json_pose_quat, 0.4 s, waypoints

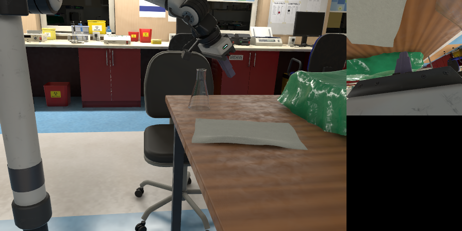R 748 -186 160, 54 -28 -79, 46 89 0, 0. Camera -77 -594 305, 76 57 -30, 61 -79 3
{"arm": {"position": [0.748, -0.186, 0.160], "rotation": [0.314, 0.225, 0.919, -0.076], "gripper": 0.000}}

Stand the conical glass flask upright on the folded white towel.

{"arm": {"position": [0.745, -0.123, 0.175], "rotation": [0.317, 0.221, 0.919, -0.079], "gripper": 0.040}}
